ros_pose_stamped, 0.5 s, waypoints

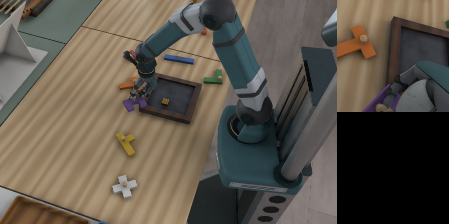R 468 -171 68, 43 41 -80, -61 -53 -60, 9, tips 22 16 125, 21 40 114, 5 40 64. Base. Camera 297 764 1151, 3 -63 -78, -99 -10 4
pose: {position: {x: 0.4683, y: -0.1706, z: 0.0683}, orientation: {x: -0.866, y: 0.390, z: -0.119, w: 0.290}}
gripper: {position: 0.0091}
thumb: {thumb_x: 0.0218, thumb_y: 0.0161, thumb_z: 0.1253}
index: {index_x: 0.0205, index_y: 0.0404, index_z: 0.1137}
middle: {middle_x: 0.0053, middle_y: 0.0399, middle_z: 0.0642}
base: {forward: 0.0000, left: 0.0000, turn_left: 0.000}

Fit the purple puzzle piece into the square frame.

pose: {position: {x: 0.3785, y: -0.2750, z: 0.0676}, orientation: {x: -0.703, y: 0.642, z: -0.195, w: 0.234}}
gripper: {position: 0.0000}
thumb: {thumb_x: 0.0229, thumb_y: 0.0263, thumb_z: 0.1242}
index: {index_x: 0.0182, index_y: 0.0349, index_z: 0.1095}
middle: {middle_x: 0.0053, middle_y: 0.0398, middle_z: 0.0642}
base: {forward: 0.0001, left: 0.0000, turn_left: 0.000}
